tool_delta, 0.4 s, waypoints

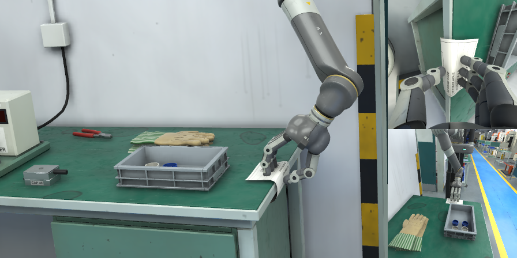R 171 593 1598, -55 80 22, -74 -60 30, 30, tips 0 -28 176, 30 26 179, 0 26 178, -30 26 178. Camera 1418, -3 27 96, 100 10 0

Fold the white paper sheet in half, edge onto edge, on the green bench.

R500495501488500500492t500505499i500495499m500497500r500496499
